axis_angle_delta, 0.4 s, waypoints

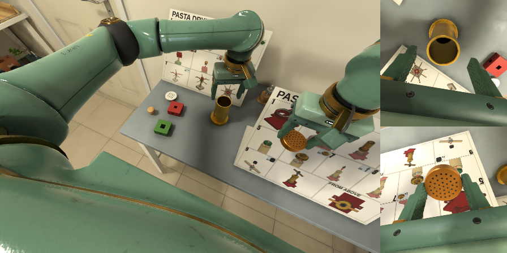R 383 -139 223, 0 0 -100, 3 100 0, 55. L 510 65 155, 0 0 -100, -47 88 0, 80. Base. Camera 130 28 550, 46 21 -86, 42 -91 0

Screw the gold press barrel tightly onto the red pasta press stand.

right position: 0.0 0.0 0.1; rotation: 0.54 -0.76 -0.37 0.1; gripper: 4.5
left position: 0.0 0.1 -5.5
